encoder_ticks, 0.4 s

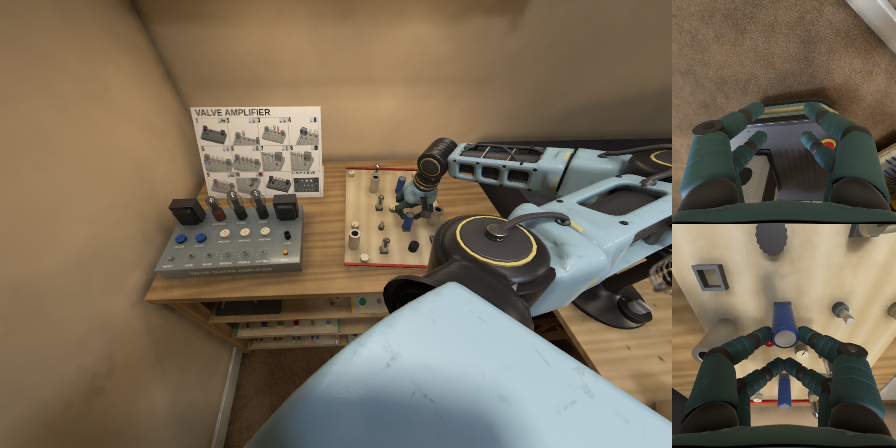R joints 78 124 -98 121 76 -63 -39, 258 -556 898, 13 -16 -98, 76 65 0, 22, tips 19 -18 130, 19 20 131, -19 5 125, -19 -5 126. L joints -1 30 -88 41 -151 13 50, 50 316 418, -10 0 -99, 98 -17 -10, 40, tips 19 28 131, 19 -28 131, -19 -28 131, -19 27 131. Torso joints 703. Base. Head -47 50. Camera 103 -58 1399, 44 -47 -77, -73 -68 0
2936,3457,932,3427,2917,1327,1606,22,19,-18,130,19,20,131,-19,5,125,-19,-5,126,2040,2389,1052,2519,325,2198,2617,40,19,28,131,19,-28,131,-19,-28,131,-19,27,131,703,0,0,2048,1512,2618

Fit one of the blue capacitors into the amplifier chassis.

2938,3467,959,3435,2934,1302,1597,7,19,2,121,19,-12,115,-19,-11,117,-19,11,117,2041,2388,1051,2518,326,2198,2617,40,19,28,131,19,-28,132,-19,-28,132,-19,28,132,703,0,0,2048,1512,2618
